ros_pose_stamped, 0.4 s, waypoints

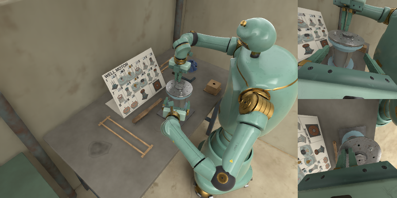R 428 -25 239, 0 0 -100, -95 33 0, 9. L 407 120 199, -3 -99 -14, -100 3 0, 108. Base. Camera 374 870 952, 18 -69 -70, -97 -24 -1
right_pose: {position: {x: 0.4280, y: -0.0247, z: 0.2388}, orientation: {x: -0.581, y: 0.814, z: 0.001, w: 0.001}}
right_gripper: {position: 0.0094}
left_pose: {position: {x: 0.4070, y: 0.1196, z: 0.1993}, orientation: {x: 0.523, y: -0.543, z: 0.457, w: 0.472}}
left_gripper: {position: 0.1083}
base: {forward: 0.0000, left: 0.0000, turn_left: 0.000}

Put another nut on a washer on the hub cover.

right_pose: {position: {x: 0.4280, y: -0.0252, z: 0.2383}, orientation: {x: -0.580, y: 0.814, z: 0.000, w: -0.003}}
right_gripper: {position: 0.0244}
left_pose: {position: {x: 0.4072, y: 0.1194, z: 0.1995}, orientation: {x: 0.523, y: -0.543, z: 0.457, w: 0.472}}
base: {forward: -0.0001, left: -0.0001, turn_left: 0.000}
